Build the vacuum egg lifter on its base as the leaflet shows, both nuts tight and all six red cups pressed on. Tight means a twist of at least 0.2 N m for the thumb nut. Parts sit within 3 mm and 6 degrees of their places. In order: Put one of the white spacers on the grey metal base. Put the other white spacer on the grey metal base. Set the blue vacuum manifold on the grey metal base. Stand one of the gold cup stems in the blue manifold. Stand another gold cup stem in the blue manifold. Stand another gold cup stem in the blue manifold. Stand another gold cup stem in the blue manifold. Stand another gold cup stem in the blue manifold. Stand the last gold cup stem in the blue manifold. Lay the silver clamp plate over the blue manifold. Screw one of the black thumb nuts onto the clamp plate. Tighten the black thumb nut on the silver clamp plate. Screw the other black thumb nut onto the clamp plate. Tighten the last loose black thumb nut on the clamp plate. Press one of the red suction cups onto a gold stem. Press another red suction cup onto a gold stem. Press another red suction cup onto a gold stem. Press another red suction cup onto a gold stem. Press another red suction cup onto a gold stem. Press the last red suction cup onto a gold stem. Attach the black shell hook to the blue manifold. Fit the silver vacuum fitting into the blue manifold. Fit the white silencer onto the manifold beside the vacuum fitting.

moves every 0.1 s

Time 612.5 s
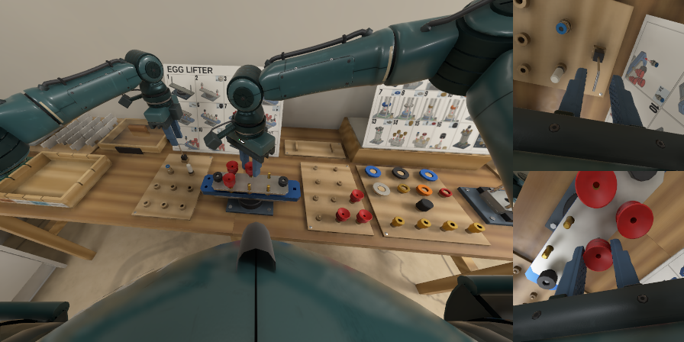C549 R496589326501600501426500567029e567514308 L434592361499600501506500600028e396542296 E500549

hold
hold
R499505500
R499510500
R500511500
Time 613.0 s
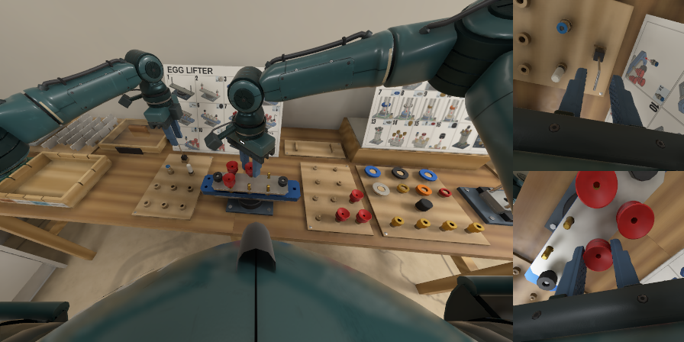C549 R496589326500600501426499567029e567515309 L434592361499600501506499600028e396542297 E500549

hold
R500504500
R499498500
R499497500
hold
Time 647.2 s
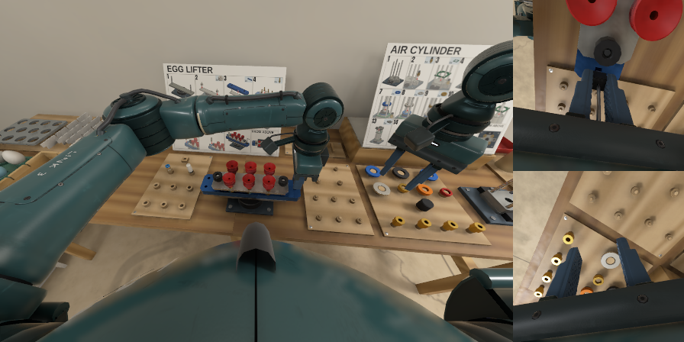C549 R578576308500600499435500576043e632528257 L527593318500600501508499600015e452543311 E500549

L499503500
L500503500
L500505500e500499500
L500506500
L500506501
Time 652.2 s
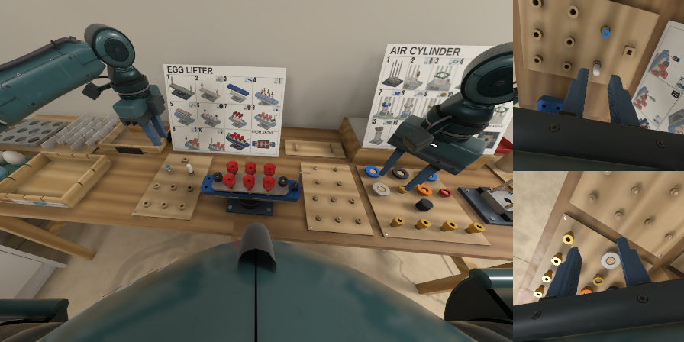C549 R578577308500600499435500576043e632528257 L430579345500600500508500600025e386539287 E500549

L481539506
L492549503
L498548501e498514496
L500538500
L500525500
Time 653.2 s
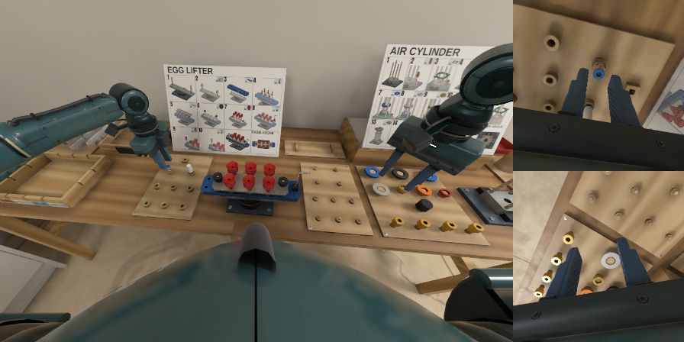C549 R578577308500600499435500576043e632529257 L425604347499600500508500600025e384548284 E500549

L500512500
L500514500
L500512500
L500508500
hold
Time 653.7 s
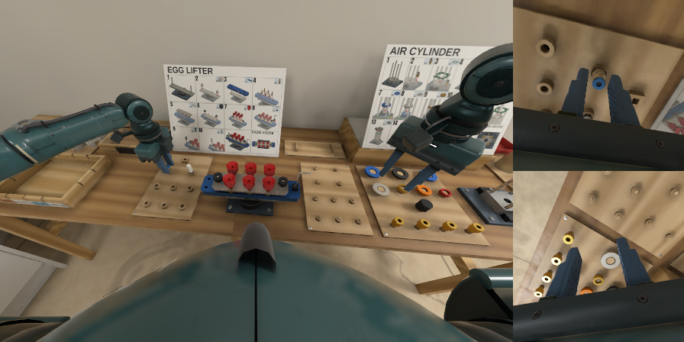C549 R578577308500600499435500576043e632529257 L425610347499600500508500600025e384550284 E500549

hold
L501500500500500500482
hold
hold
hold
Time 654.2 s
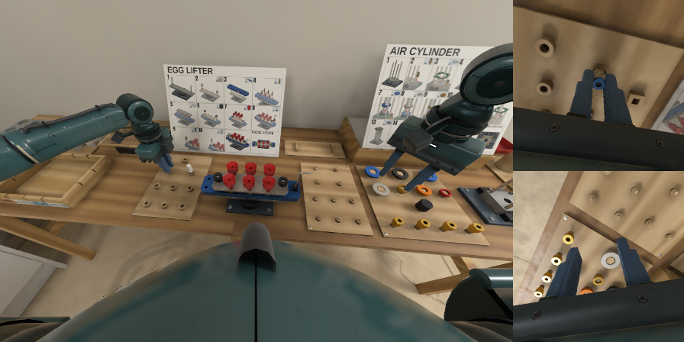C549 R578577308500600499435500576043e632529257 L425610347499600500508500600013e385550284 E500549

hold
hold
L500492500
L500483500
L500472500
L500465500
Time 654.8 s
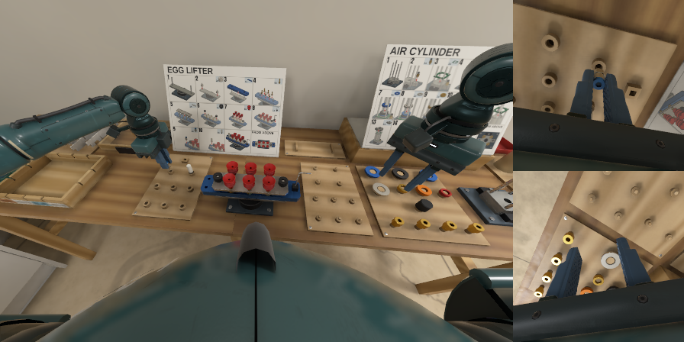C549 R578577308500600499435500576043e632529257 L425604347499600501508499600013e384548284 E500549

L504458497
L510457492
L524471483e502488504
L536489475e503494504
R500500500 L542499471e505499506
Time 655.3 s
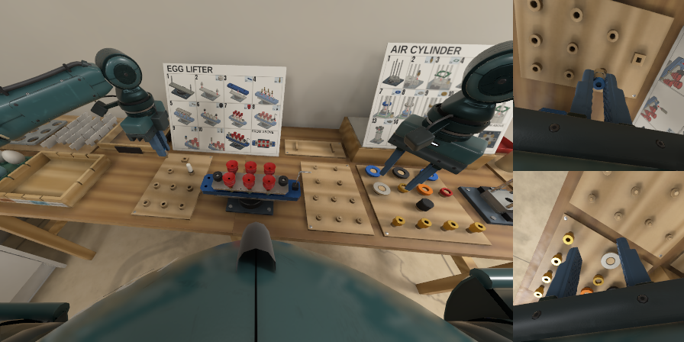C549 R578577308500600499435500576043e632528257 L435587340499600501508499600013e385541285 E500549

L543500471
L543501471
L543500471
L541502471
L537504474500500499500
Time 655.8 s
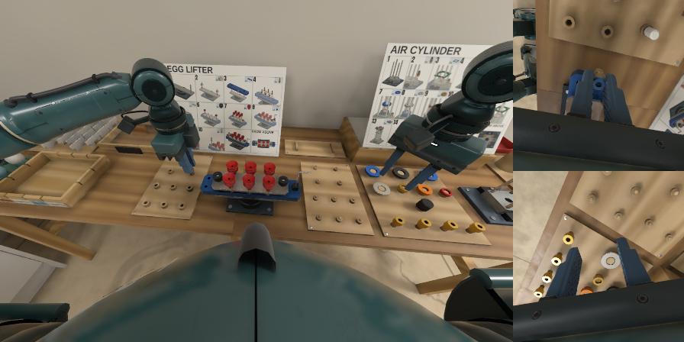C549 R578577308500600499435500576043e632528257 L458587325499600501508499600013e391542292 E500549

L525510483
L512515492
L504512497500500500500
hold
hold
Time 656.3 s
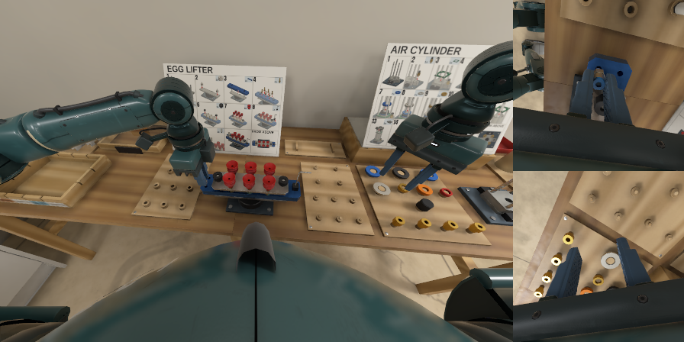C549 R578577308500600499435500576043e632528257 L465592320500600501508499600013e395545295 E500549

hold
L500502500
L500505500
L500507500
L500507500
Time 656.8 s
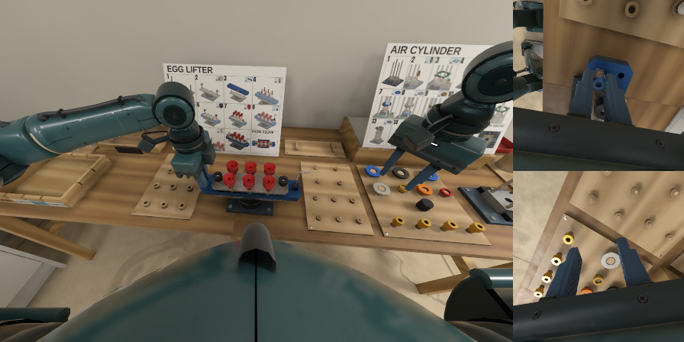C549 R578577308500600499435500576043e632528257 L465594320500600501508499600013e395546294 E500549

L500506500
L500506500
L500504500
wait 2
L500506500
L500510500
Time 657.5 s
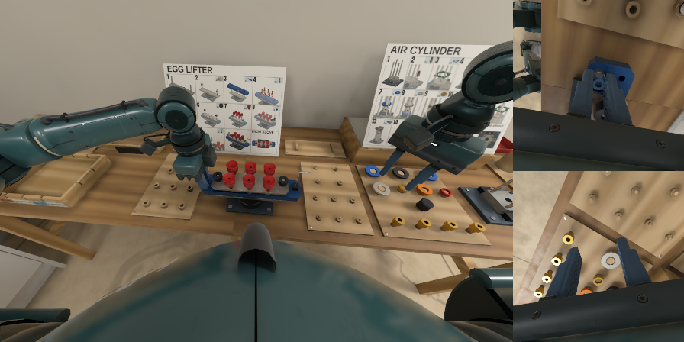C549 R578577308500600499435500576043e632528257 L465595320500600502508499600013e395547295 E500549

L500512500
hold
L500505500
L500498500
L500497500
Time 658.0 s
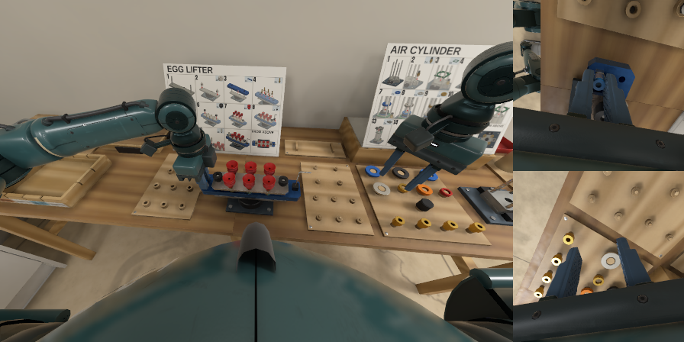C549 R578577308500600499435500576043e632528256 L465596320500600501508499600013e395547294 E500549

L500496500
hold
hold
L500497500500500500513
L500498500
hold
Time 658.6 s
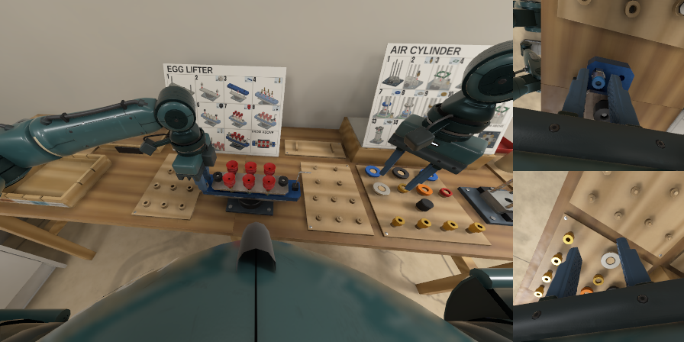C549 R578577308500600499435500576043e632528257 L465595320500600501508499600026e395547294 E500549

hold
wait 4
L500501500
hold
hold
hold
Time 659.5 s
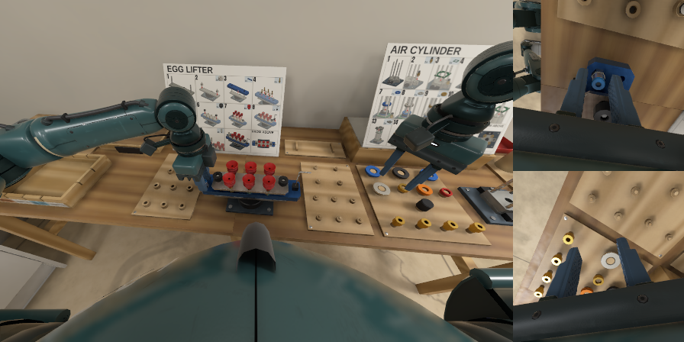C549 R578577308500600499435500576043e632528257 L465596320500600501508499600026e395547294 E500549

L499491501500501500500
L497483503500504500500
L493484508500509500500
L489491514500514500500e495490497
L486497517500517500500e495494496
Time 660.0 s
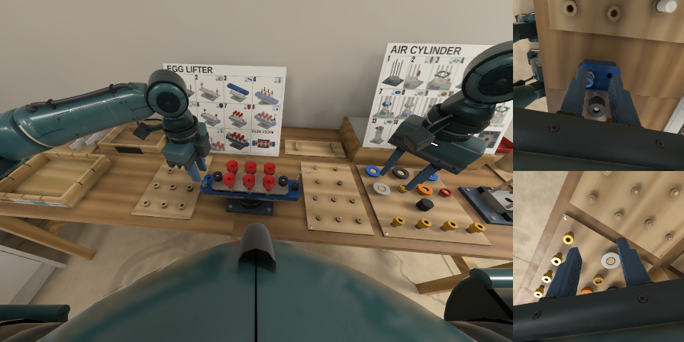C549 R578577308500600499435500576043e632528257 L461590324500600501523499597026e394544294 E500549

L485499517500518501500
L485501517500518501500
L485501518500518500500
L486500518500518500500
L486499518500519500500
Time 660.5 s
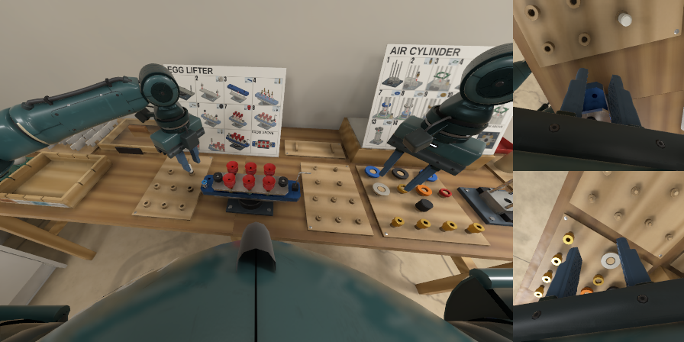C549 R578577308500600499435500576043e632529257 L454591333500600500554500584026e392544292 E500549

L485499518500519500500
L485500518500518500500
L486500518500518500500
L486502518500518500500
L488512515501515500500
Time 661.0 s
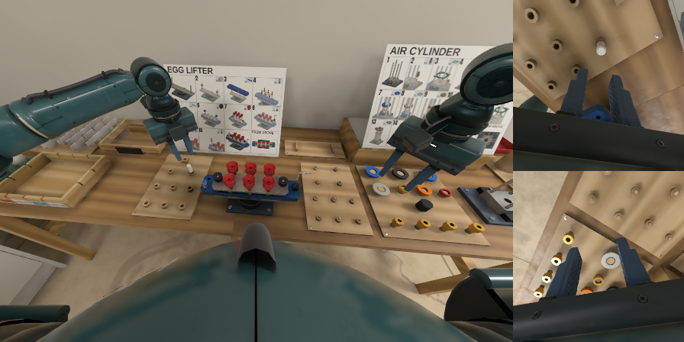C549 R578577308500600499435500576043e632529257 L446591343500600500579500561026e391544292 E500549

L491523511501512500500
L495526506500507501500
L498521502
L500512500e499501499
hold
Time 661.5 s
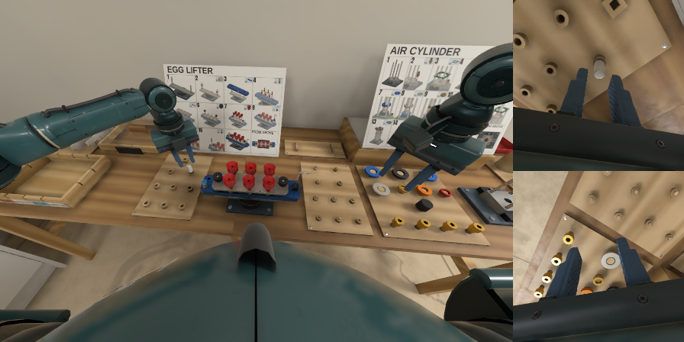C549 R578577308500600499435500576043e632528257 L444601345499600500584501554026e392547292 E500549

hold
L500500500
L500502500
L500508500
L500515501
L500517501500500499500
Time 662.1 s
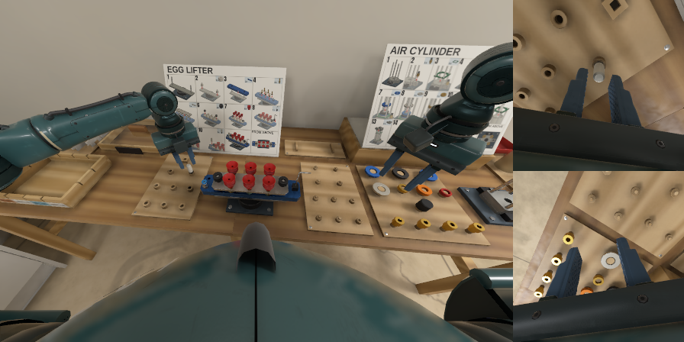C549 R578577308500600499435500576043e632528257 L444604345499600500584501554026e392548292 E500549

L501515500
L500510500
hold
L500500500
L500499500500500500481
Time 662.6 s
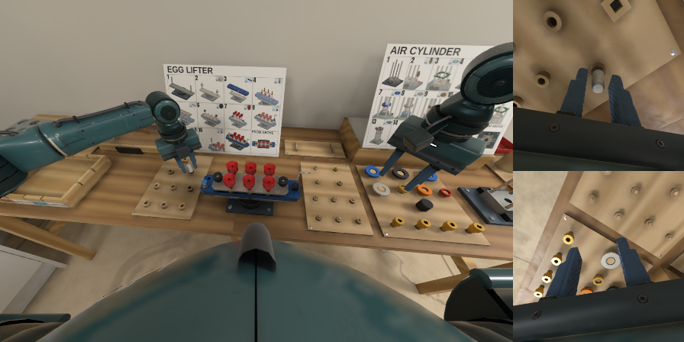C549 R578577308500600499435500576043e632528257 L444609345500600500584500554026e392550291 E500549

hold
L500500500
hold
hold
hold
L500493500
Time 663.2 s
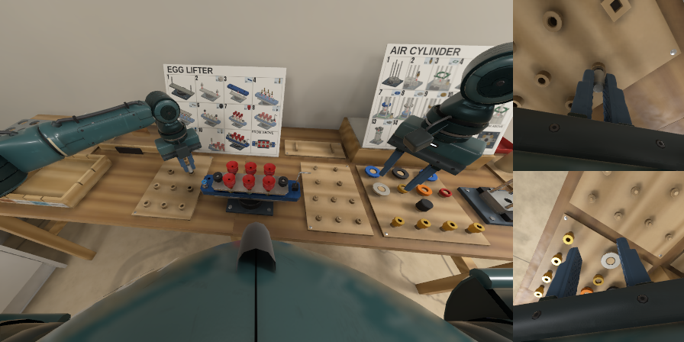C549 R578577308500600499435500576043e632528257 L444609345500600500584500554012e392550291 E500549

L500484500
L500472500
L501464498
L507461494
L514462488
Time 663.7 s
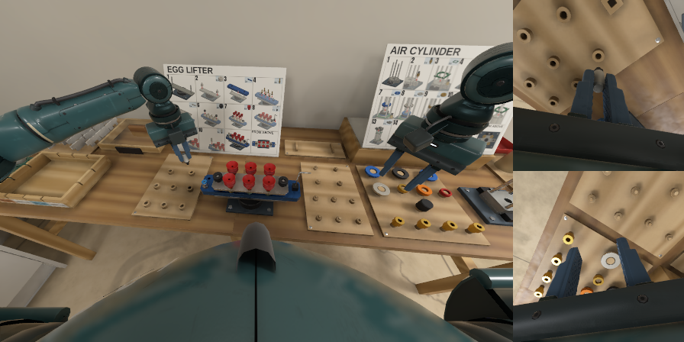C549 R578577308500600499435500576043e632528257 L445593344500600501584500554012e391545292 E500549

L525476479e506488506
L534491471
L538500468
L536502469500500500500
L525507478
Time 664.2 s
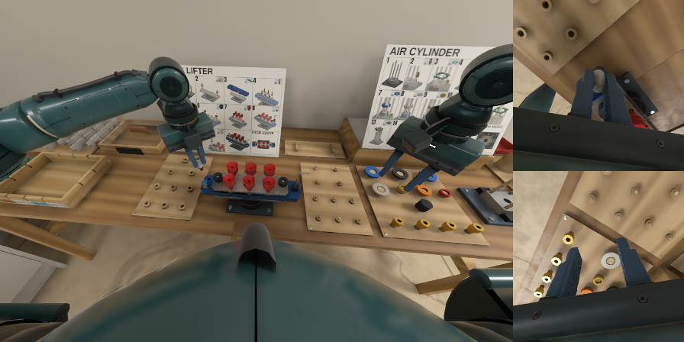C549 R578578308500600499435500576043e632529257 L462588330500600501584500554012e396543296 E500549

L513512489
L505510496
hold
hold
hold
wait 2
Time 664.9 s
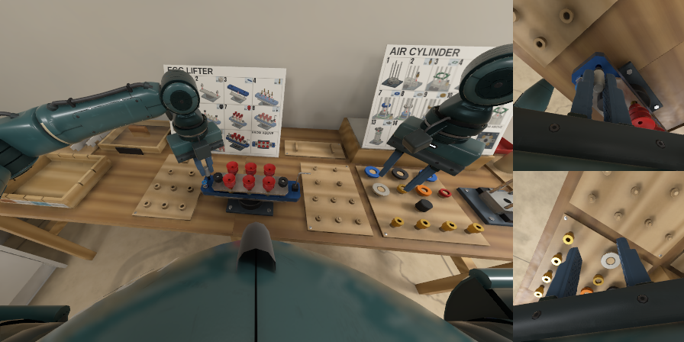C549 R578577308500600499435500576043e632529257 L465591327500600501584500554012e397544297 E500549

hold
L500499501
hold
L500500500
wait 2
L500503500499500500500
L500506500
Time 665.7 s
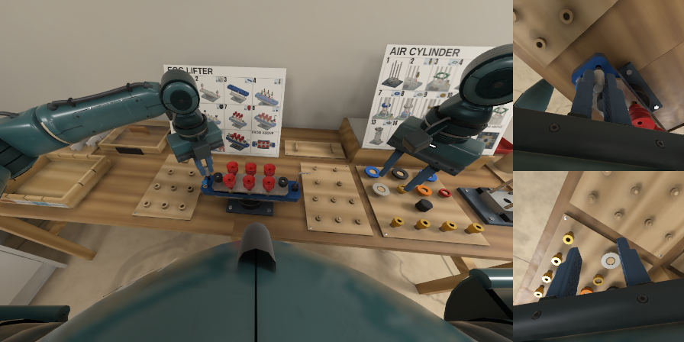C549 R578577308500600499435500576043e632529257 L465592327500600500584500554012e397545297 E500549

L500507500499500500500
L500506500
L500506500
L500506500
L500504500
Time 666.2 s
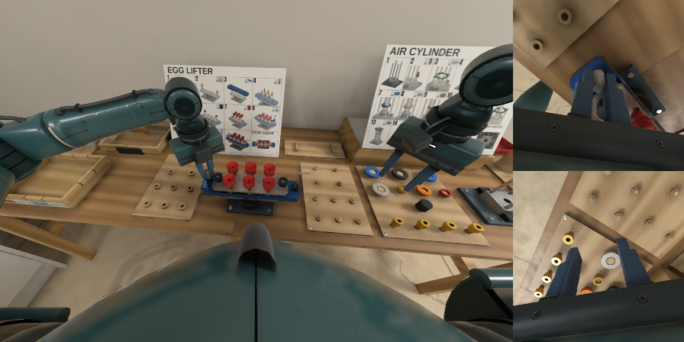C549 R578577308500600499435500576043e632529257 L465595327500600499584501554012e398546297 E500549

hold
hold
L500507500
L500511500
L500513500
L500512500
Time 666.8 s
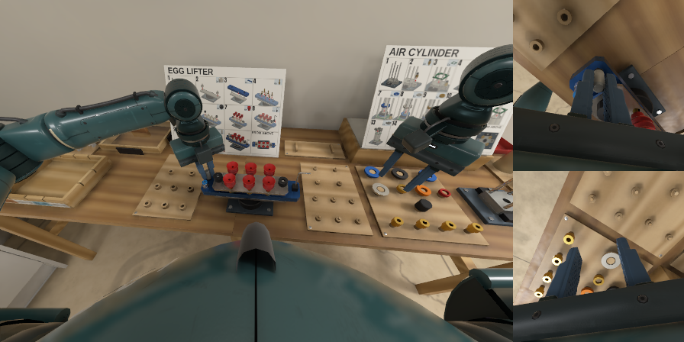C549 R578578309500600500435500576043e632529257 L465595328500600500584500554013e398547297 E500549

L500506500
L500499500
L500498500
hold
hold
hold
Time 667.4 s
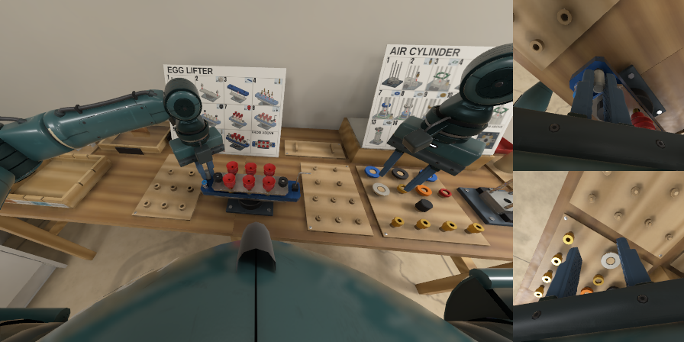C549 R578577308500600499435500576043e632529256 L465595327500600500584500554012e398546297 E500549

L500498500499500500513
L500499500
hold
hold
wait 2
L500501500
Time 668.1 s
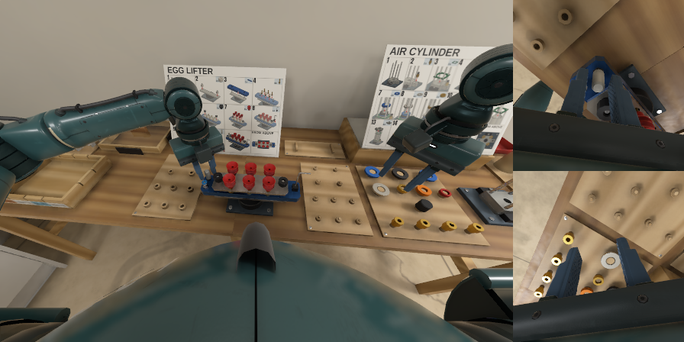C549 R578577308500600499435500576043e632529257 L465595327500600499584501554025e398546297 E500549

hold
L500501499
hold
L500501500
hold
hold
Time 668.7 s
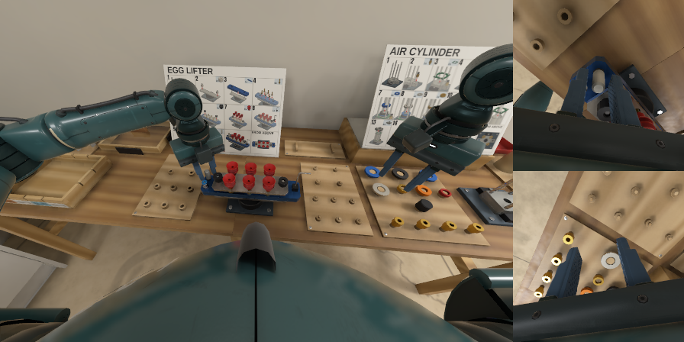C549 R578577308500600499435500576043e632529257 L465595327500600499584501554025e398547297 E500549

L499489499
L495478498
L480473495501500500500e484484489
L464474491
L455477488
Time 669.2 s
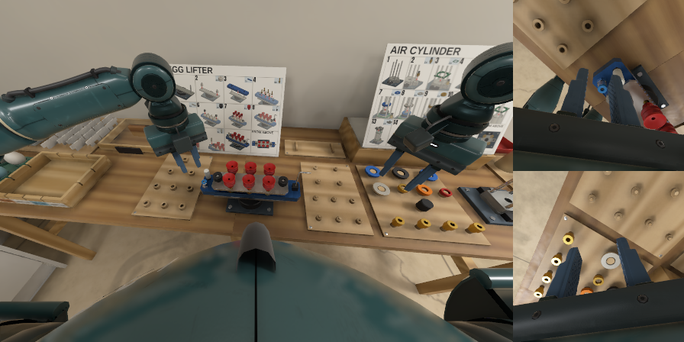C549 R578577308500600499435500576043e632528257 L455583324500600500584500554025e391541292 E500549

L454481487
L463486490
L474491493500500501500
L487496497
hold
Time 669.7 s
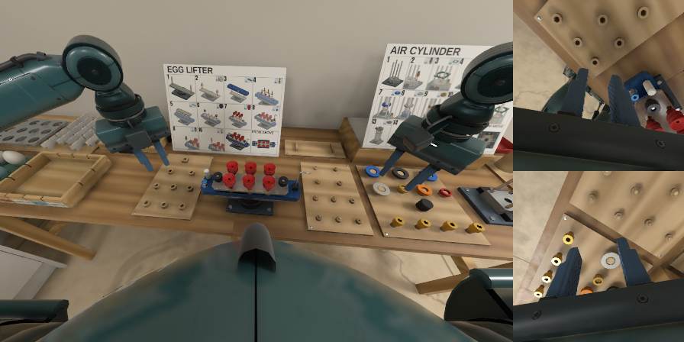C549 R578577308500600499435500576043e632528257 L440578320499600500584500554025e380539279 E500549

L500500500500500500500
hold
hold
hold
hold
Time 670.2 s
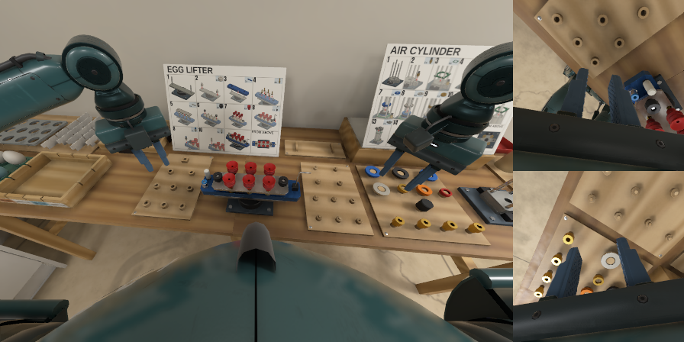C549 R578577308500600499435500576043e632528257 L440578320499600500584500554025e380539279 E500549

hold
